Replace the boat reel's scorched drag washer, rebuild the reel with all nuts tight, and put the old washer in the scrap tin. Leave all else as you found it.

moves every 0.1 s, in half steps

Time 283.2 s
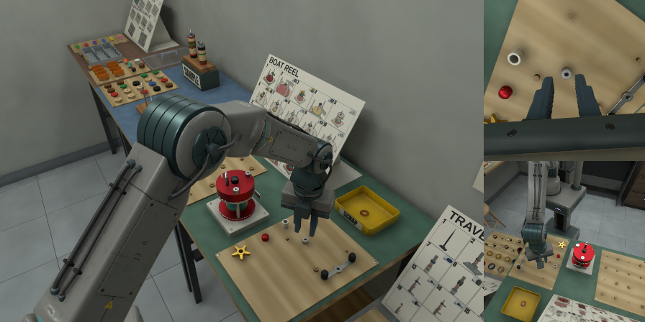C537 R529673404500600500592500462025e476566352

R505506496500490500500
hold
hold
R500518500
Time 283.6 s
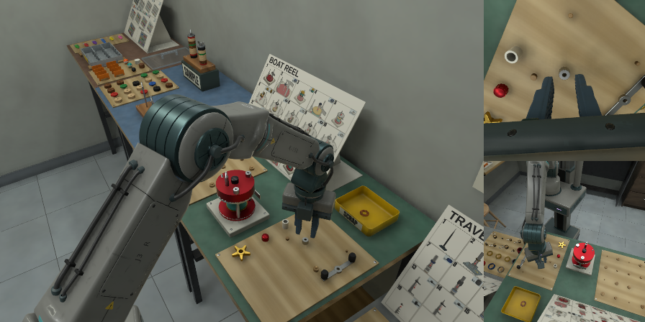C537 R529674403500600500593500463025e477566351

R500536500
R500542500
R500530500
R499520498
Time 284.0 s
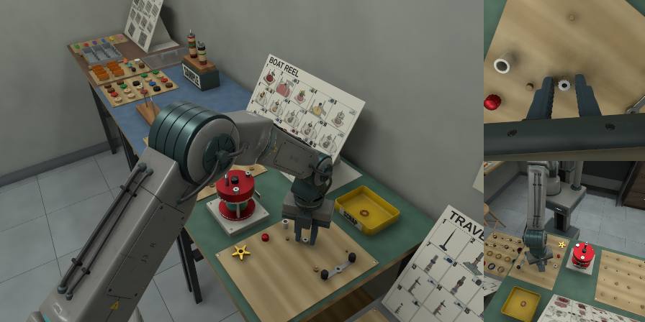C537 R529681403500600500593500463025e479570353

R499514498
R500508500
hold
hold
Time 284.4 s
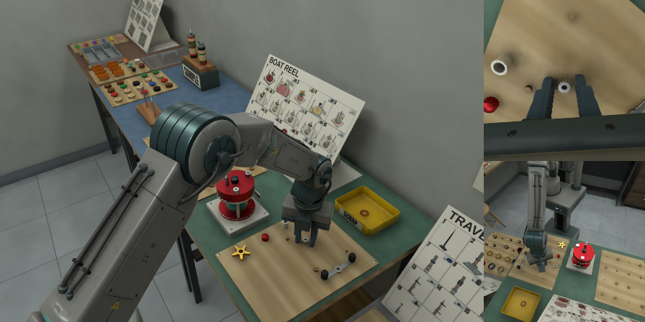C537 R529682403500600500593500463025e479570354

R500504500500500500475
hold
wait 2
R500498500
R500486500
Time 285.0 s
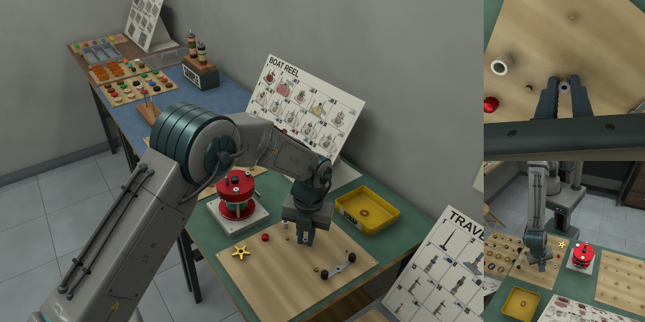C537 R529682403500600500593500463014e479570354

R500466500
R500448500
R500454500
R500476500
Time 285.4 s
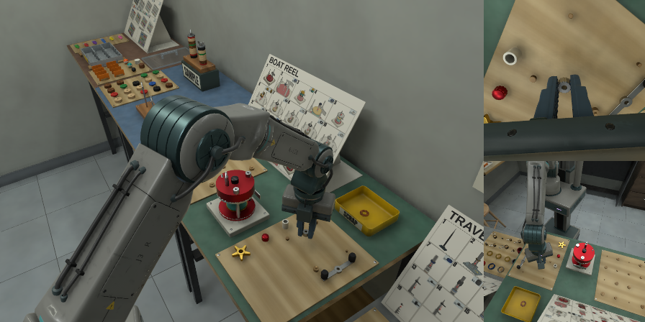C537 R529674403500600500593500463014e477566351

hold
hold
hold
R492488506500486500500
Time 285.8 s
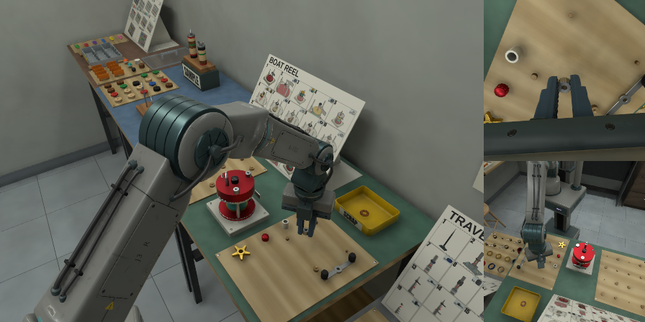C537 R529673403500600500593500464014e477566351

R482476513501470502500
R465462523501444502500
R451456532500422500500e479478492
R440450542500406500500e475478494
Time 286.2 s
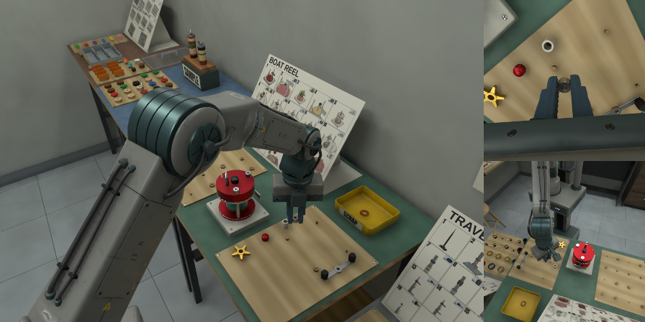C537 R521665409500600500600500507014e475563349

R435448546500398500500
R435448544501396502500
R435446544501396502500
R435446544501396502500
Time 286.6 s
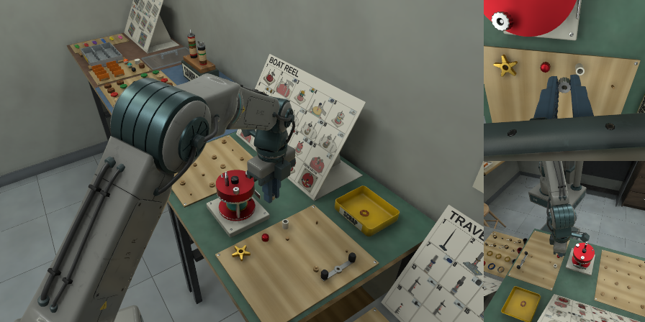C537 R508654418500600500569500572014e471559348

R435446544501396502500
R435448544501396502500
R435450546500396500500
R435458544500396500500
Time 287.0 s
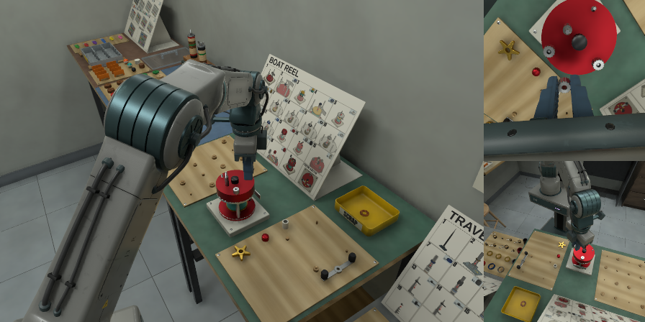C537 R494644427500600500502500600014e469558347

R436466543501398502500
R442478541501408502500
R448488536501418502500
R456498529501432502500
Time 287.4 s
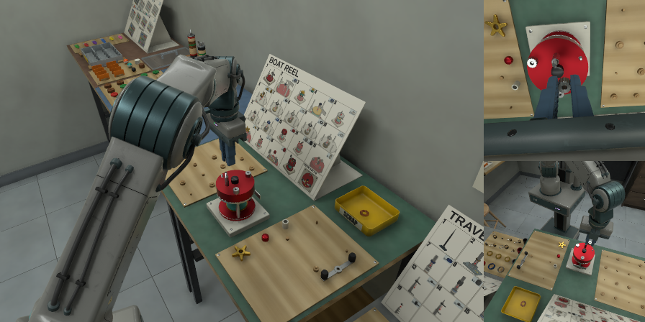C537 R483640435500600500442500582014e469560351

R466504523500446500500
R478514515500462500500
R485524510500476500500
R493538503
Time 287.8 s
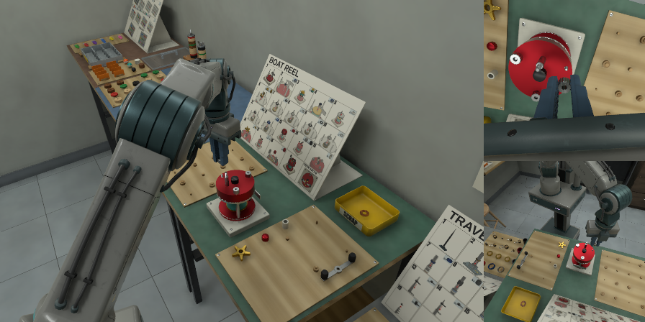C537 R478643438500600499424500565014e469563354

R496548502
R499546498501500502500
R500534500
R502518499
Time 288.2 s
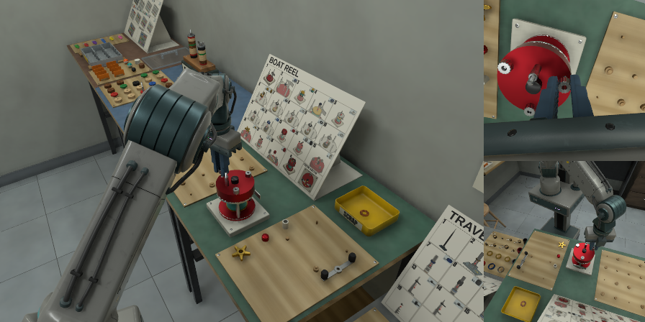C537 R478652438499600500424499565014e471565355

hold
hold
hold
R499502498e492496502
R497504499
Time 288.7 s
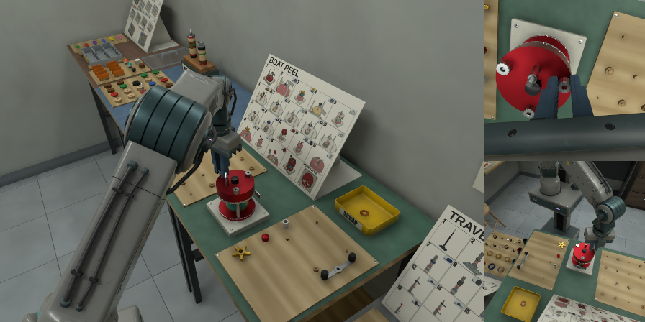C537 R478652438499600500424499565014e470565355

R497506499
R500510500
R502512499
R502518499499506498500
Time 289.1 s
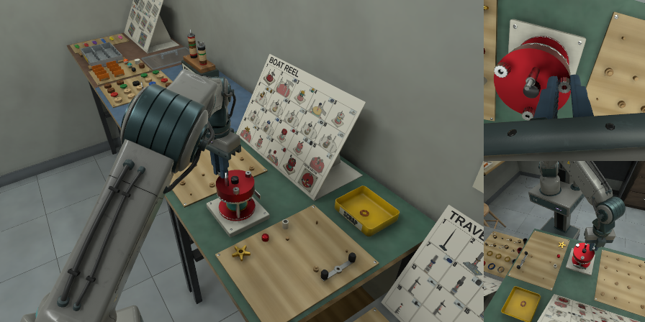C537 R478653438500600500424499565014e470565356

R502518499499544498500
R499510498498584501500
R499508498498606501500
R499508498497612499500
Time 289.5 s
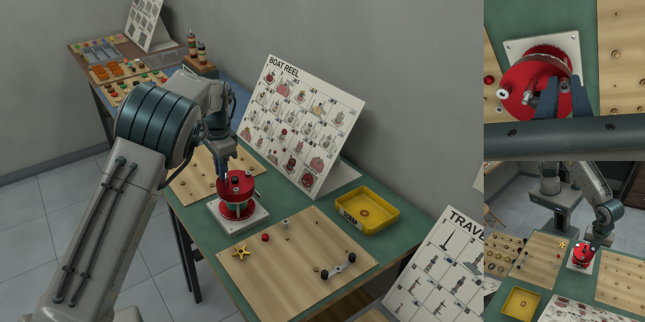C537 R478654439500600501462499593014e467564357

R499508498499612498500
R499508498499612498500
R499508498497612499500
R500508500498612501500
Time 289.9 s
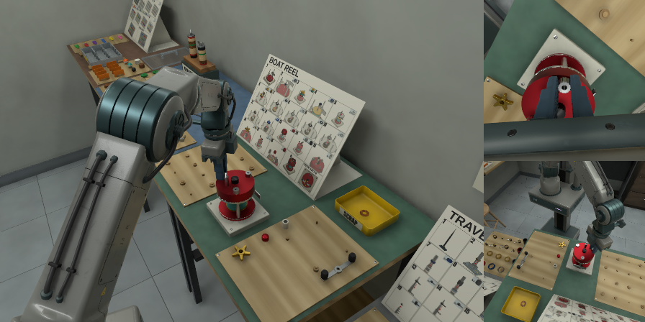C537 R478654439500600501539499592014e461563359

R500508500498612501500
R500508500497612499500
R500508500497614499500
R500508500497614499500
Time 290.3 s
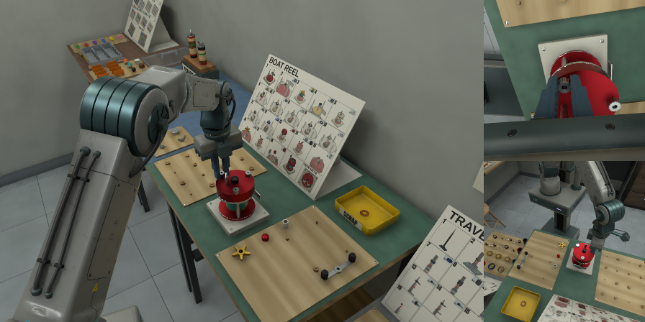C537 R478655439500600500593500538014e455562360

R500508500500612500500
R500508500500612500500
R500508500500612500500e467502514
R500508500497612499500
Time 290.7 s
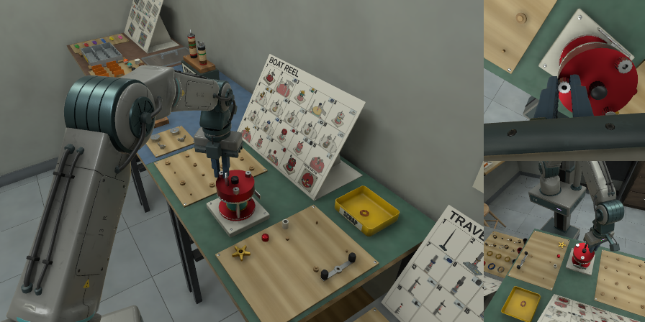C537 R478655439500600501592500461014e450562362

R502508499497612499500
R502508499499612498500
R502508499499614498500
R502508499499614498500
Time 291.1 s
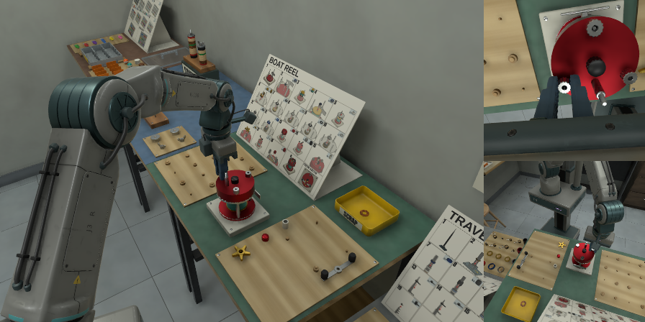C537 R478655439500600500538500407014e444563365

R502508499499612498500
R501508497499612498500
R501508497499612498500
R501508497497612499500
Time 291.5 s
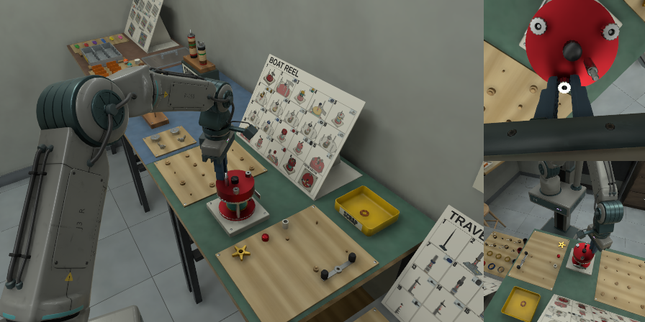C537 R478655439500600501461500408014e439564366

R501508497497612499500
R501508497497614499500e466516516
R501508497499614498500e466516516
R499506498497606499500e469516515
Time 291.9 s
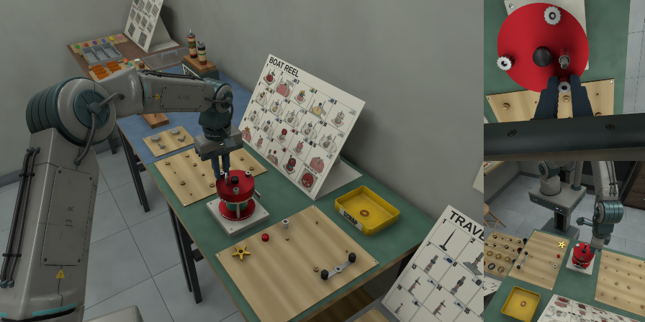C537 R478655439500600501407500462014e432566369

R499506498498568501500
R501506497498528501500
hold
hold
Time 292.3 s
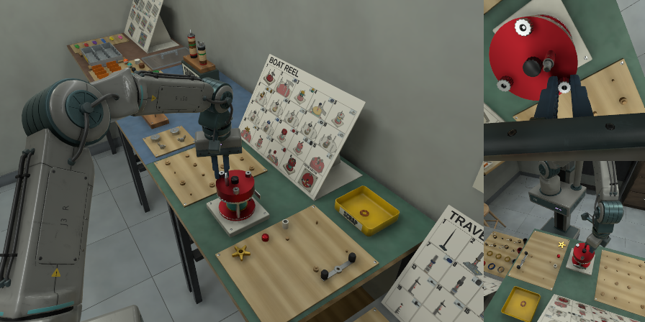C537 R478655439500600500400500492014e430567370

R499500498500458500514
R500494500500414500511
R500492500500390500500
R500494500500388500500
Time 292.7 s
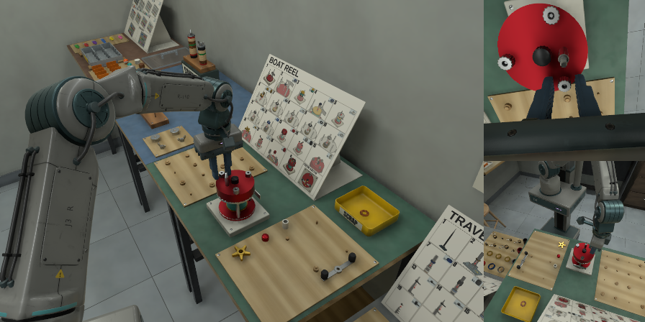C537 R478654439500600500415500447025e434565368

R497498499498388501500
R500498500501390502500
R502500499501390502500
R502500499501390502500
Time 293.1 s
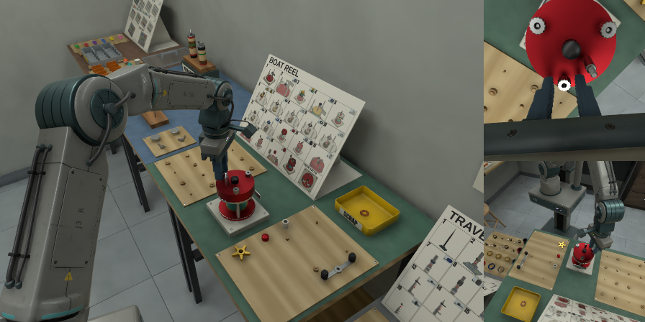C537 R478654439500600500478500402025e440563366

R500500500500388500500e521498492
R500498500500390500500
R497500499500390500500
R500500500501390502500
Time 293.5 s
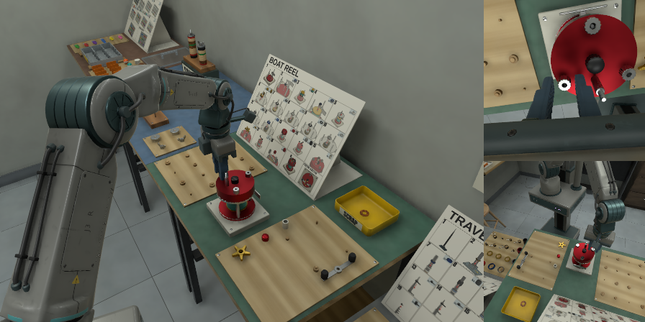C537 R478654439500600500553500415025e444562364

R500500500501388502500
R500500500500388500500
R500500500500390500500
R500500500501390502500
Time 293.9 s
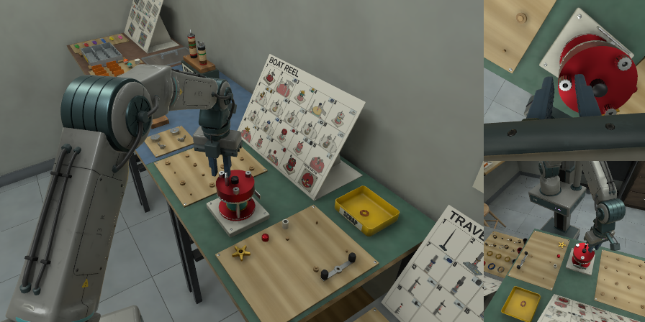C537 R478654439500600500598500478025e450562362

R502500499501390502500
R502500499500388500500
R499500498500388500500
R500500500500390500500e522502494
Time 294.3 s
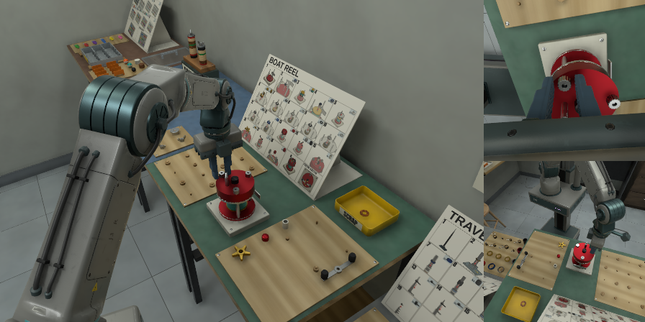C537 R478654439500600500584500554025e457562360

R500500500500390500500
R500500500501390502500
R500500500501390502500
R502500499500396500500
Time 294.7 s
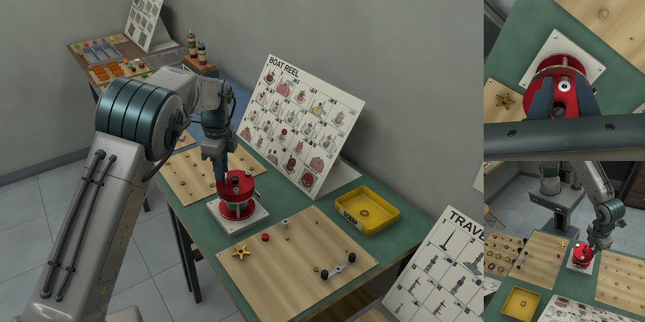C537 R478654439500600500522500598025e462563358

R499498498500432500500
hold
R500500500500496500500
hold
